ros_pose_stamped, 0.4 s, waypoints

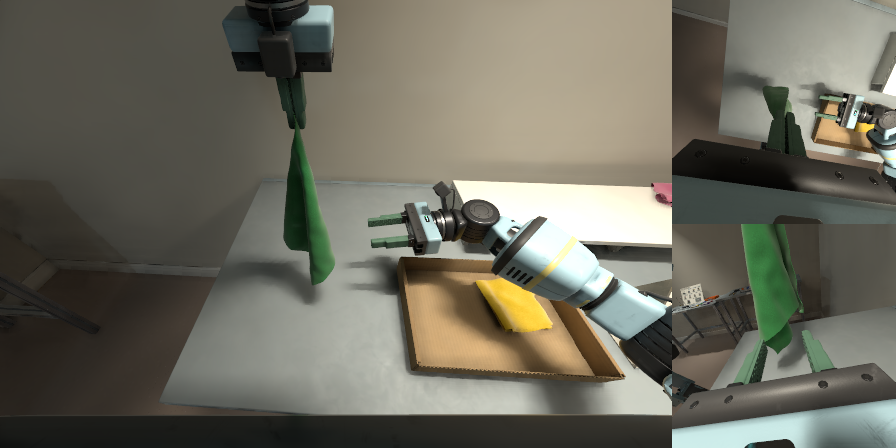R 506 -85 198, -2 99 -14, 100 2 0, 50. L 516 57 436, 20 -2 -98, -6 -100 1, 2. Base. Head 0 46. Camera 161 -1 578, 70 0 -72, 0 -100 0
right_pose: {position: {x: 0.5064, y: -0.0849, z: 0.1979}, orientation: {x: -0.528, y: -0.538, z: -0.460, w: 0.468}}
right_gripper: {position: 0.0496}
left_pose: {position: {x: 0.5162, y: 0.0566, z: 0.4362}, orientation: {x: 0.995, y: -0.029, z: 0.099, w: 0.006}}
left_gripper: {position: 0.0017}
base: {forward: 0.0000, left: 0.0000, turn_left: 0.000}
head: {pan: -0.001, tilt: 0.798}

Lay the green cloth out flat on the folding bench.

right_pose: {position: {x: 0.5145, y: -0.0827, z: 0.1981}, orientation: {x: -0.508, y: -0.557, z: -0.443, w: 0.485}}
left_pose: {position: {x: 0.5141, y: 0.0575, z: 0.4351}, orientation: {x: 0.988, y: -0.127, z: 0.085, w: 0.030}}
left_gripper: {position: 0.0000}
base: {forward: 0.0000, left: 0.0001, turn_left: 0.000}
head: {pan: -0.008, tilt: 0.800}
